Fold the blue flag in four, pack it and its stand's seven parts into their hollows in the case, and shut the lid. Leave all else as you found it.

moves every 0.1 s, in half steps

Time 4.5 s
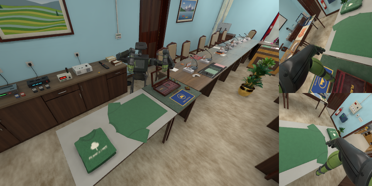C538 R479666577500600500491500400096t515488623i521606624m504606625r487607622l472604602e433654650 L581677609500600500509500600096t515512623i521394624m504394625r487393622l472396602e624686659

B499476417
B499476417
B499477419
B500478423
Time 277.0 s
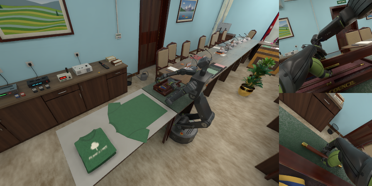C538 R591783685499600501432498573011t515531624i524556626m506557625r491540558l479540553e683714670 L643760640501565576551566444059t515490624i521417625m504416625r488416622l472414609e606750531

R501484502
R502480499 Lt501497501
R503480498t503521493r499501499l500501499
R502480499
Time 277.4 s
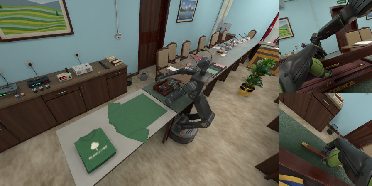C538 R591780685499600501432498573011t515531624i524556626m506557625r490541557l478541552e684712671 L643760639501565576550566444059t515490625i521417625m504416625r488416622l472414609e606750531

hold
R503494500r500502499 Lt500497500
hold
hold
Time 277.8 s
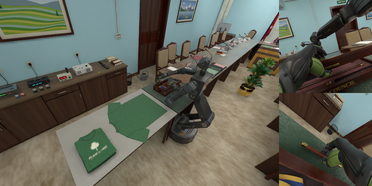C538 R591778685499600501432498573011t515531624i524556626m506557625r490543556l478542551e684712672 L643760639501565576550566444059t515490625i521417625m504416625r488416622l472414609e606750531

R506492505 Lt500497499
R510484510
R517474522
R526468530
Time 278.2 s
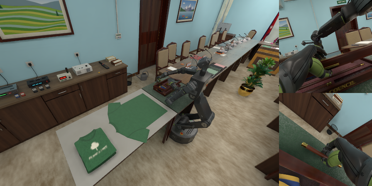C538 R593776688499600501432498573011t515531624i524556626m506557625r490543556l478542551e686710674 L643760640501565576551566444058t515489624i521417625m504416625r488416622l472414609e606750531

R540472542
R552478548
R559486550
R558492549
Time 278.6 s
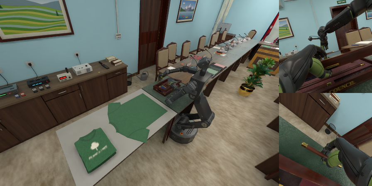C538 R603771698498600502432498573011t515531624i524556626m506557625r490543556l478542551e697707682 L643760640501565576551566444058t515489624i521417625m504416625r488416622l472414609e606750531

R557494547499502498500 Lt500498501
R558494549 Lt500499501
R556494550
R557494552
